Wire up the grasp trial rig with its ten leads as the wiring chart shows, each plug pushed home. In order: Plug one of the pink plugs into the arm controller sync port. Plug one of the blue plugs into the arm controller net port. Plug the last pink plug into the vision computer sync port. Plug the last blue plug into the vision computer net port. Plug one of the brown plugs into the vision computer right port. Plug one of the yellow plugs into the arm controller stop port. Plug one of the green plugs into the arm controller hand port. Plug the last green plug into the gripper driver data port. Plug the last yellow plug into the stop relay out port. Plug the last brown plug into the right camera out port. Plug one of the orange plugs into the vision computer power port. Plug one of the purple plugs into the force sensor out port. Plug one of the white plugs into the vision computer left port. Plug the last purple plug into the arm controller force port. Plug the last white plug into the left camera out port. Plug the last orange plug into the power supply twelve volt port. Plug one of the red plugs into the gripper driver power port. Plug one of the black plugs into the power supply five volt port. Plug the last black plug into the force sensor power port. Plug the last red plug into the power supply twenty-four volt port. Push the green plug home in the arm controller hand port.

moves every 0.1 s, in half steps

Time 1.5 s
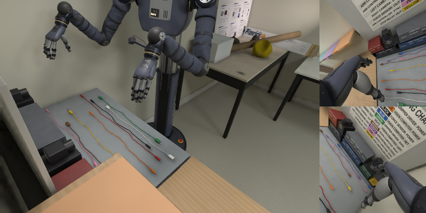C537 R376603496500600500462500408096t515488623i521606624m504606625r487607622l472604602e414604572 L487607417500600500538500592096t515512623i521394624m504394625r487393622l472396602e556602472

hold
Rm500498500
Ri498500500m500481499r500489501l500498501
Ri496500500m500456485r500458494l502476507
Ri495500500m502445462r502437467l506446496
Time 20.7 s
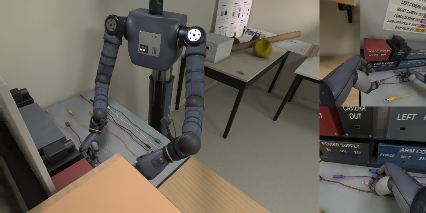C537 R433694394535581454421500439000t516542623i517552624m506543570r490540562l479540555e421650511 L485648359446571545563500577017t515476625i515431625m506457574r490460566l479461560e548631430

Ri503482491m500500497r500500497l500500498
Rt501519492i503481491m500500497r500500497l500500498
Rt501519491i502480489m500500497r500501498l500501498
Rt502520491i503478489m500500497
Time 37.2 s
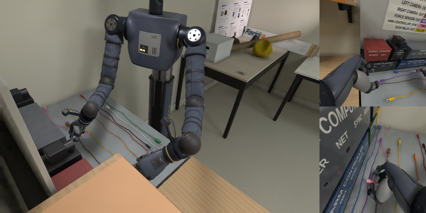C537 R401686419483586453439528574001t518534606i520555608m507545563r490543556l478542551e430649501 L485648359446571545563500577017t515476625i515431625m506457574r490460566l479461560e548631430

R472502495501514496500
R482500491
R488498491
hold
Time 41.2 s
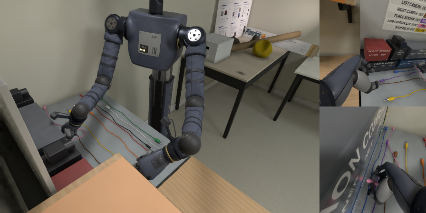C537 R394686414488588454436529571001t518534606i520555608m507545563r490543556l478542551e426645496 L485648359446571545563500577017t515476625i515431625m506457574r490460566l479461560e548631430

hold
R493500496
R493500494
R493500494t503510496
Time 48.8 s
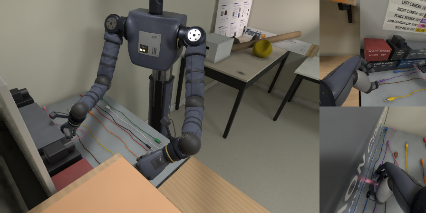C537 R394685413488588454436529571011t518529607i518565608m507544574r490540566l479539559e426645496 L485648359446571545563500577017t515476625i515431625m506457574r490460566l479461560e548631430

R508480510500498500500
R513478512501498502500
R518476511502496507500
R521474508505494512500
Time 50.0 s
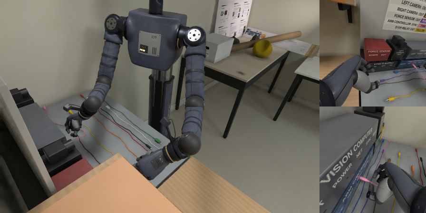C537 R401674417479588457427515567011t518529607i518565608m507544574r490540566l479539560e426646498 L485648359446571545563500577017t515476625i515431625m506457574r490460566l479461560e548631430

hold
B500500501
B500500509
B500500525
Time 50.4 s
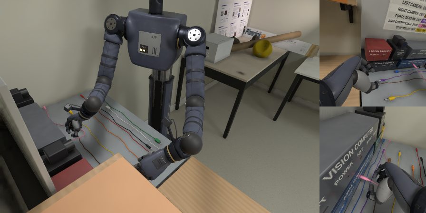C537 R403674415480588457426515566011t518529607i518565608m507544574r490540566l479539560e426646497 L488648359445571544562500578017t515476625i515431625m506457574r490460566l479461560e549631430

R502498499 L504500499 B500500542
R505498497 B500500555
L506500500 B500500563
R502500499 B500500566
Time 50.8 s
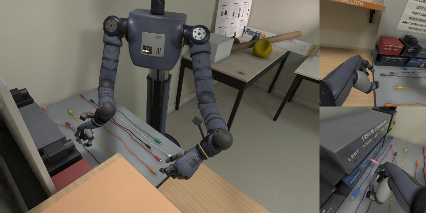C537 R424674399487588454416515552011t518529607i518565608m507544574r490540566l479539560e432646486 L517648359438571534548500588017t515476625i515431625m506457574r490460566l479461560e564631439

B500500562
B500500554
B500500541
R498500501 B500500524
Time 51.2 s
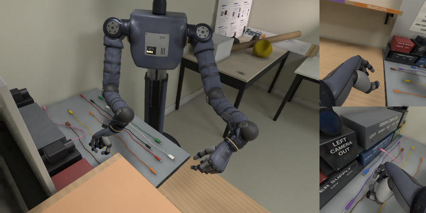C537 R444674389494588453409515539011t518529607i518565608m507544574r490540566l479539560e440646474 L542648363434571524534500594017t515476625i515431625m506457574r490460566l479461560e577631450

L496500499
R493500502 L492498500
L494498500
hold
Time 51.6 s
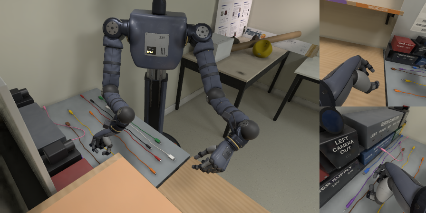C537 R444674389494588453409515539011t518529607i518565608m507544574r490540566l479539560e440646474 L542648363434571524534500594017t515476625i515431625m506457574r490460566l479461560e578631451

hold
R496502499499502502500 L502500501
R488508499501506502500t500501500
R480512497501508504500t500503499i500497499m500500499r500500499l500500499
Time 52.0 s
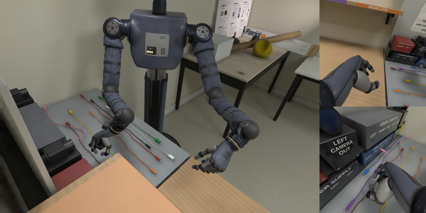C537 R442675389492588453410514542010t518529607i518565608m507544574r490540566l479539560e440646474 L542648363434571524534500594017t515476625i515431625m506457574r490460566l479461560e578631451

R476516496500510506500t500503500i500497500m500500501r500501500l500501500
R470520496500514508500t500501499i500499499m499500500r500500499
R466524495502516509500t500502499i500498499m500500498r500500498l500500498
R462526494501516511500t500503500i501496500m500500501r500499500l500499500
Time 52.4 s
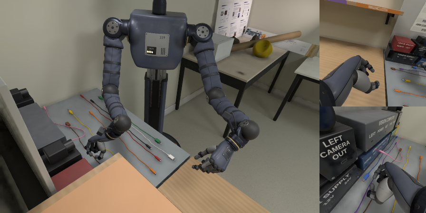C537 R435680388481587455414508551006t518532605i518562607m506544573r490540565l478539559e441645472 L542648363434571524534500594017t515476625i515431625m506457574r490460566l479461560e578631451

R462524494501516511500m500500501r500500501
R464524494502516509500t499503501i500496501
R467528493502514507500t500502500i500496500
R467530491500512506500t500502500
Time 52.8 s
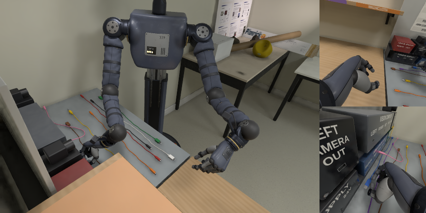C537 R427686386471586459420502560000t517535606i518558608m506544574r490540566l478538560e441643468 L542648363434571524534500594017t515476625i515431625m506457574r490460566l479461560e578631451

R469530492500508506500t500502500
R475528493t500502500i500499500
R481526495500502500500t500500499i500498499m500500499r500500499l501501500
R485520496t500501500i500499500m500499500r500501500
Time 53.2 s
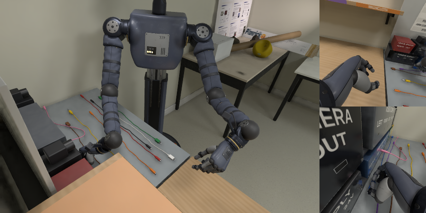C537 R421692385468586460422500563000t518537606i519556607m506544574r490540566l479539559e441641465 L542648363434571524534500594017t515476625i515431625m506457574r490460566l479461560e578631451

R491512495t500500499m500500499r500500499
R494506498t500503499i500497499m500500498r500500498l500500498
Rt500501500i500499500m500501500r500499500l500499500
Rt500502499i500498499m500500499r500500499l500500499
Rt500500501i500501501m500500502r500500501l500500501
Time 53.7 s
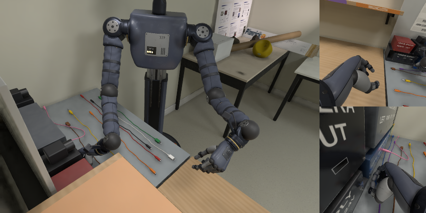C537 R420693384468586460422500563000t518539606i519555608m506543574r490540565l479539559e441641465 L542648363434571524534500594017t515476625i515431625m506457574r490460566l479461560e578631451

Rr500500501
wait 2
R497502497
R495506496
R495508496
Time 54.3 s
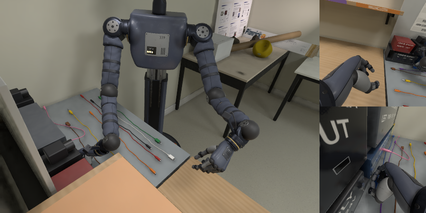C537 R420694384468586460422500563000t518539606i519555608m506543574r490540566l479539559e441640464 L542648363434571524534500594017t515476625i515431625m506457574r490460566l479461560e578631451

R495510496
R495508496
R497506497
R499506498
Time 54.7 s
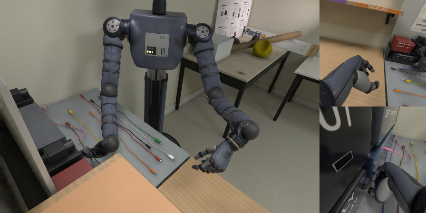C537 R419696383468586460422500563000t518539606i519555608m506543574r490540566l479539559e441640463 L542648363434571524534500594017t515476625i515431625m506457574r490460566l479461560e578631451

R500506500
hold
R499504502
hold
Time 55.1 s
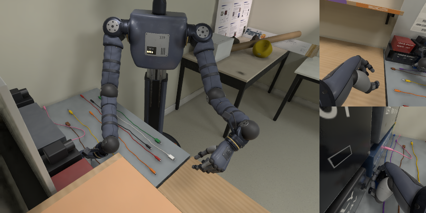C537 R419697383468586460422500563000t518539606i519555608m506543574r490540566l479539559e441640463 L542648363434571524534500594017t515476625i515431625m506457574r490460566l479461560e578631451

R500504500
hold
R500500500t499499501
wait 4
Rt499498501
hold
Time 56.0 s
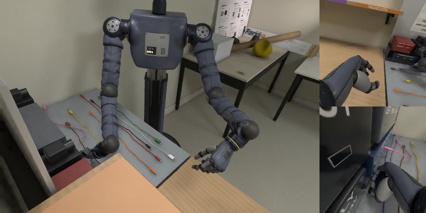C537 R419697383468586460422500563000t518539606i519555608m506543574r490540566l479539559e442640463 L542648363434571524534500594017t515476625i515431625m506457574r490460566l479461560e578631451

R500500500499498502500
hold
R502502501
R503502503
